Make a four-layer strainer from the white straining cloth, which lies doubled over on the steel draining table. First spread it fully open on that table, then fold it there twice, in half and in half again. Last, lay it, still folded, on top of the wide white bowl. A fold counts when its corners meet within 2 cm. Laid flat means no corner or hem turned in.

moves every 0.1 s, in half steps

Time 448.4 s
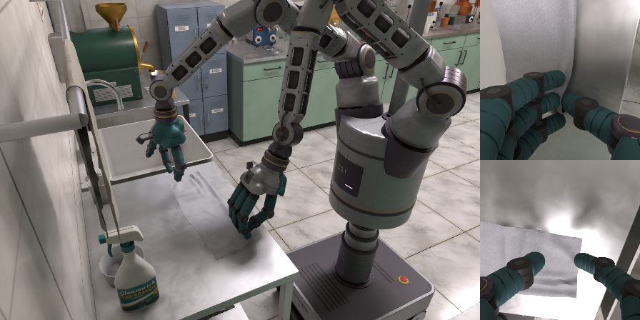C531 R433688540500600500442500581044t500462732i537661709m500534734r463664707e524535549 L505698472462591482582542539000t500516730i537495733m500489735r463497732e568518526

R503502500
R503502500
R503502500
R504504498
R504504498
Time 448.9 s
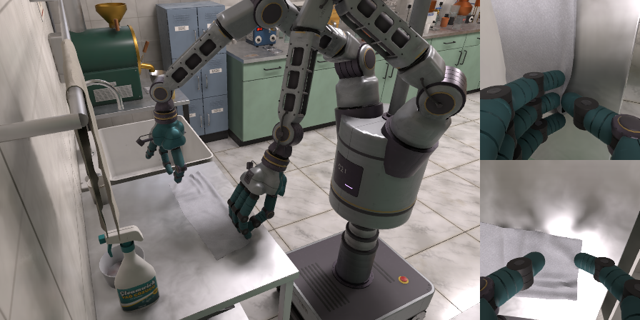C531 R433689540500600500442500582044t500462732i537661709m500534734r463664707e524536548 L505698472462591482582542539000t500516730i537495733m500489735r463497732e568518526

R503502500
hold
hold
R504496498
hold
hold
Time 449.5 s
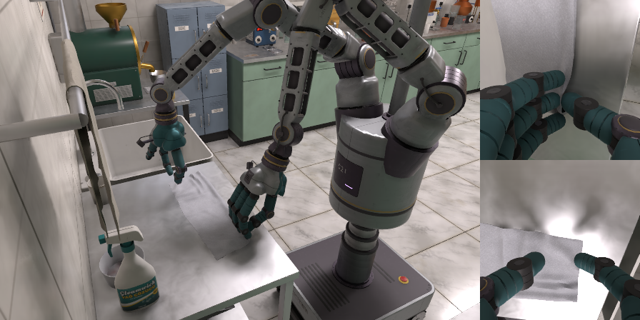C531 R433690540500600500442500582044t500462732i537661709m500534734r463664707e524536548 L505698472462591482582542539000t500516730i537495733m500489735r463497732e568518526

hold
hold
R503516497502500501500
R502534494505500504500
R504542493
R502532494503500503500
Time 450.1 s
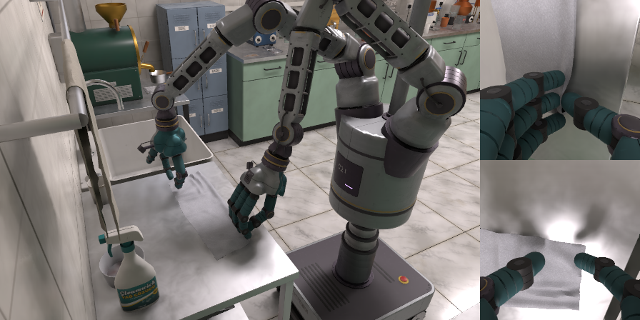C531 R433696539499600502442498582044t500462732i537661709m500534734r463664707e523540546 L505698472462591482582542539000t500516730i537495733m500489735r463497732e568518526

R504522498
R504516498500500503500
R503510500
R503508500
hold
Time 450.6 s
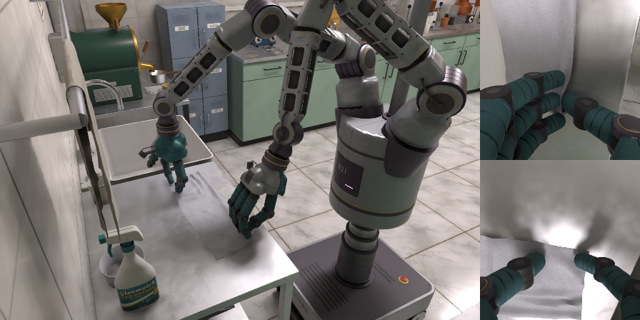C531 R434701539498600502442497582043t500463731i537661709m500534734r463664707e522543545 L505698472462591482582542539000t500516730i537495733m500489735r463497732e568518526

hold
R503506500
Re496512499
Re492508509
Rt500498501e488506516
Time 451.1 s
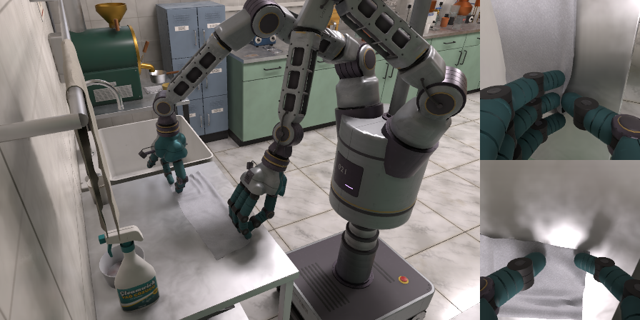C531 R434701539499600502442498581042t500464731i537661709m500534734r463664707e521542547 L505698472462591482582542539000t500516730i537495733m500489735r463497732e568518526

R502504501t500503501i500503497m500496500
R502502501e495508503
R504502498m500496500e497508497
R506502500t500504500m500496500
R507502498t500504500m500496500
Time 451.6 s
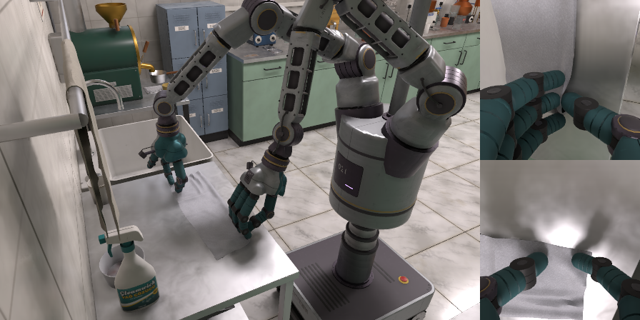C531 R434701539498600502442498582034t500467731i537660711m500530734r463664707e520541550 L505698472462591482582542539000t500516730i537495733m500489735r463497732e568518526

R505502497t500504500m500496500
R507502495t500504500m500496500
R507500495t500503501m500496501
R507500495t500503501m500496500
R508500497t500503501m500495500
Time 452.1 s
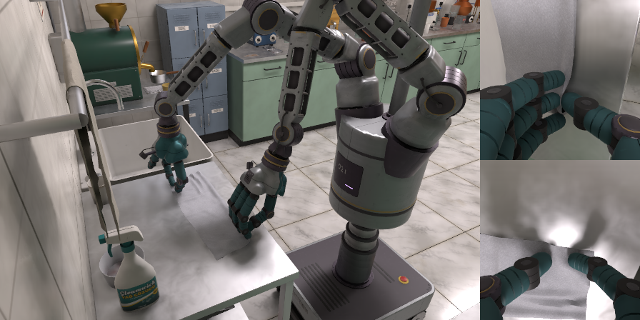C531 R435701538498600502442497582022t500473731i537660711m500524735r463664707e521541549 L505698472462591482582542539000t500516730i537495733m500489735r463497732e568518526

R508502497t500503501m500494500
R507502495t500504501
R507502495t500504501m500495500
R507502495t500504501m500494500
R508502497t500504501m500494500
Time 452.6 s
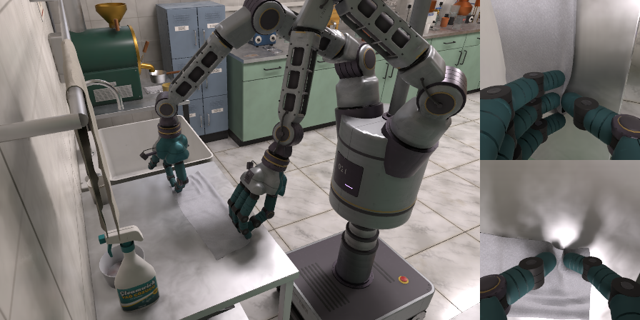C531 R435701536498600502442497582008t500480732i537660711m500516735r463664707e521541548 L505698472462591482582542539000t500516730i537495733m500489735r463497732e568518526

R508502497t500504501m500494500
R508502497t500504500m500494499
R508502497t500505500m500494500
Rt500505500m500498499
Rt500501499m500496498
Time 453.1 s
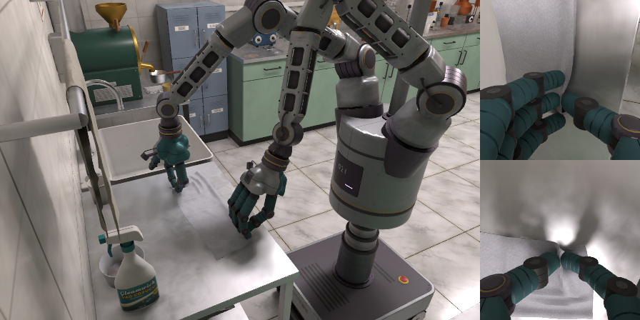C531 R436701535498600502442497582000t500485732i537660711m500513736r463664707e522540547 L505698472462591482582542539000t500516730i537495733m500489735r463497732e568518526

Rt500505498i500502498m500489496r500497502
Rt500508496i500497503m500483493r500492507
Rt500510496i500492507m500481492r500488510
R506502500i500489508r500489508
R506500500i500489508r500491506
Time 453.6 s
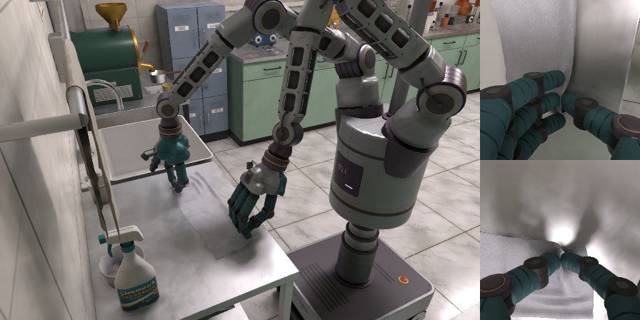C531 R436701535498600502442497582000t500486732i537650718m500513735r463649719e522540547 L505698472462591482582542539000t500516730i537495733m500489735r463497732e568518526

R506496500i500493505r500495503
R503488500r500501500
R503480500i500502499r500504497
R506472500r500504497
R511468502r500499500
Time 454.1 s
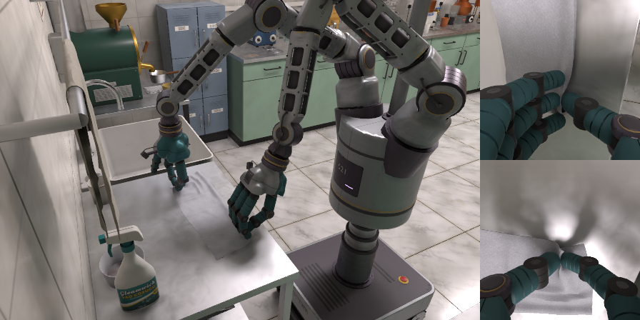C531 R437698535498600503442497582000t500486732i537642725m500513735r463642724e523538547 L505698472462591482582542539000t500516730i537495733m500489735r463497732e568518526

R519464506r500494503
R526462509r500493504
R533458510i500499500r500493504
R539452510r500494503
R544448514i500498501
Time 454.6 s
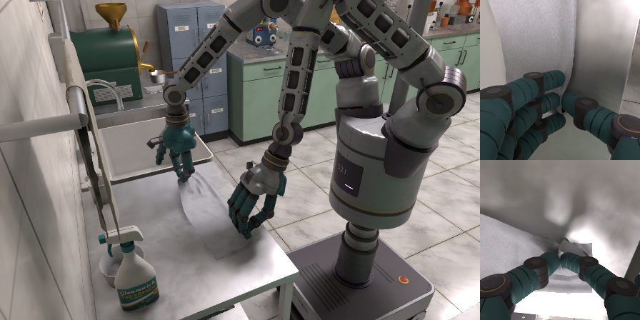C531 R444688537497600502442497582000t500486732i537641725m500513735r463633729e530527549 L505698472462591482582542539000t500516730i537495733m500489735r463497732e568518526

R551446518i500494503r500497501
R545454515i500493504r500496501
R526474507r500496502
Ri500494503r500495502
hold
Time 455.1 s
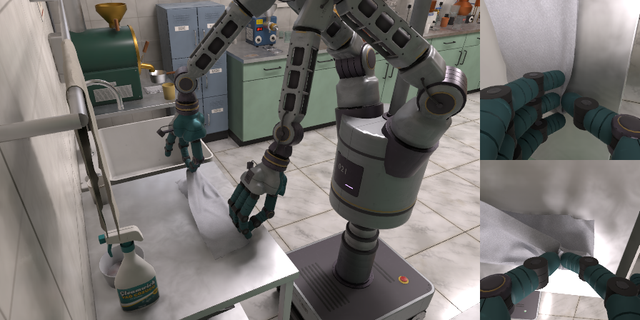C531 R452680540497600502442496582000t500486732i537634729m500513735r463627731e536517552 L505698472462591482582542539000t500516730i537495733m500489735r463497732e568518526

hold
Ri500496501
Ri500496501
Ri500496502
Ri500497501
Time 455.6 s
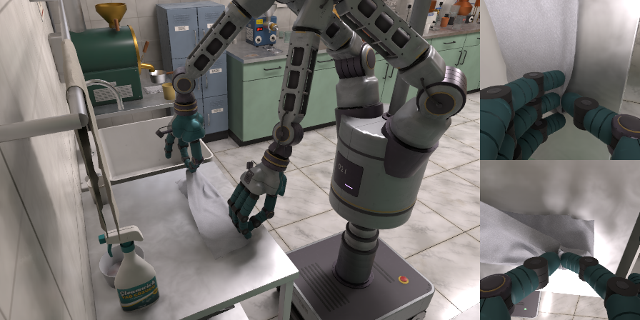C531 R451680540498600503442497582000t500486732i537627731m500513735r463624732e536518552 L505698472462591482582542539000t500516730i537495733m500489735r463497732e568518526

Ri500497501
hold
hold
hold
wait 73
R517490502 L507498501
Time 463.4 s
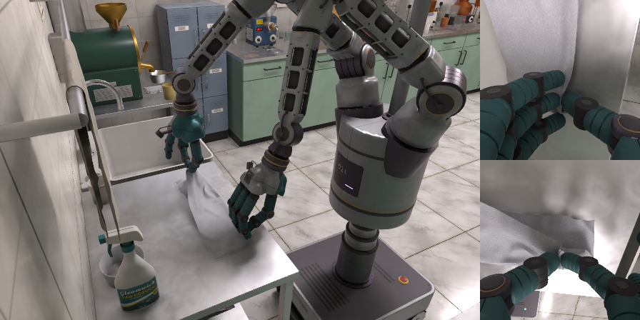C531 R451680540498600503442497582000t500485732i537624732m500512735r463624732e536518552 L505698472462591482582542539000t500516730i537495733m500489735r463497732e568518526

R534484503 L513500503e495504496
R543480503 L516500503e495504493
R543480503 L516500503e497504492
R541482504 L513502503e497504492
R540482503 L513502503e496504489
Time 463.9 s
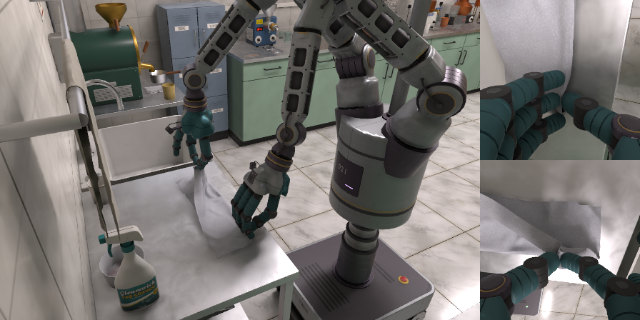C531 R461677541497600502442496582000t500485732i537624732m500512735r463624732e542511553 L508699473462591482582542539000t500516730i537495733m500489735r463497732e568518527

R540482503 L513500503e496502489
R537482503 L513500503e496502489
R526488504 L510498504e497502492
Le497502492
hold
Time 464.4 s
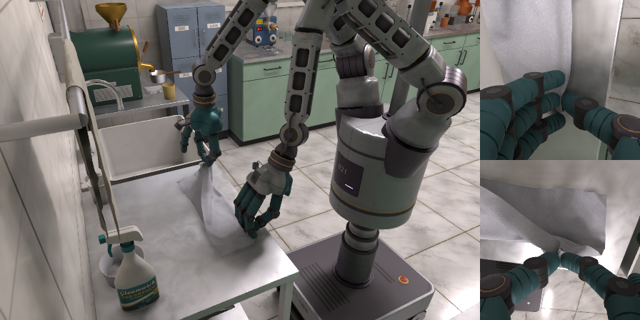C531 R468674542497600503442496582000t500485732i537624732m500512735r463624732e547506554 L510700474462591482582542539000t500516730i537495733m500489735r463497732e568518526

hold
hold
hold
hold
hold
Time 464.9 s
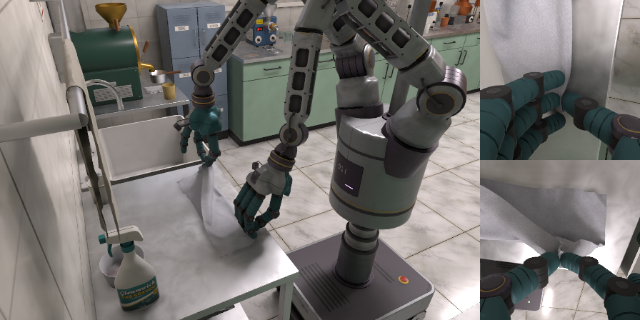C531 R467674542498600503442497582000t500485732i537624732m500512735r463624732e546507554 L510700474462591482582542539000t500516730i537495733m500489735r463497732e568518526

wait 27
Lt500500499i500494501m500500498r500493501
Lt500510501i500482502m500488499r500481502
Lt500517502i500476502m500483500r500477502
Lt500517502i500481501m500481501r500481501
Li500488500r500486500
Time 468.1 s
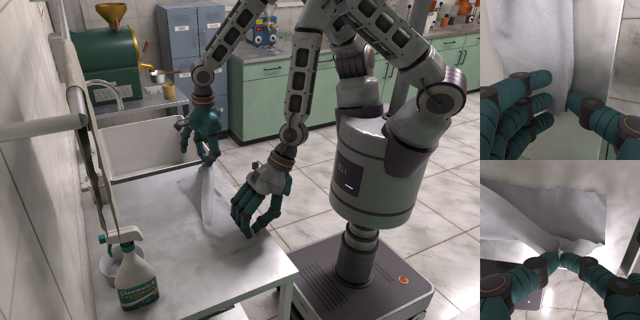C531 R467674542498600503442497582000t500485732i537624732m500512735r463624732e546507554 L510699474462591482582542539024t500526731i537473735m500474735r463476734e568517526

Lt500510501
Lt500510501r500496500
Lt500510502
Lt500511502
Lt500511503
hold
Lt500511503
